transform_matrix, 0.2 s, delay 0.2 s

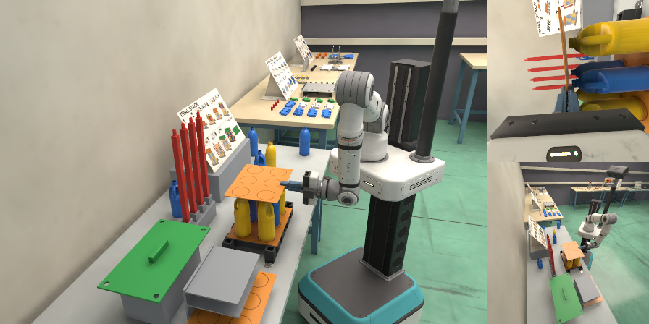R 461 -19 224, 64 -77 0, 0 0 -100, 2. Base. Camera 1151 886 868, -45 -78 -43, -85 52 -5
matrix: -0.770 -0.001 0.638 0.461 -0.638 -0.001 -0.770 -0.019 0.001 -1.000 0.000 0.224; gripper: 0.002
base: 0.000 0.000 0.000

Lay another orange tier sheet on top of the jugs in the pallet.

matrix: -0.770 0.000 0.638 0.462 -0.638 0.000 -0.770 -0.019 0.000 -1.000 0.000 0.223; gripper: 0.000
